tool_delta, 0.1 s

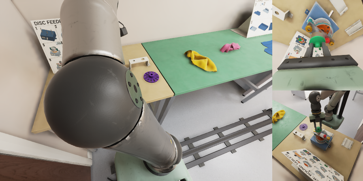R -160 268 464, -33 93 18, -48 0 -88, 30. Base. Camera 485, 0 79 62, 100 0 0

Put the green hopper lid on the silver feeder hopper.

R500500496 B500500500
